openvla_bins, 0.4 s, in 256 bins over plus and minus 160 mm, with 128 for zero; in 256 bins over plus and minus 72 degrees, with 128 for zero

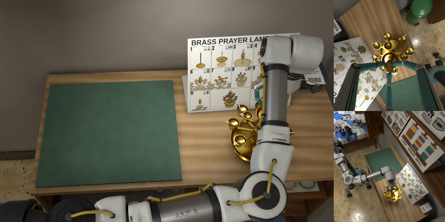R 321 -14 1119, -4 45 89, -80 52 -30, 24, tips 0 -20 199, 16 8 198, -15 8 198. Base. Camera 1183, 3 -55 -83

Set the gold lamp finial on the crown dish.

130 128 128 128 128 128 13 128 128 128 128 128 128 128 128 128 128 128 128
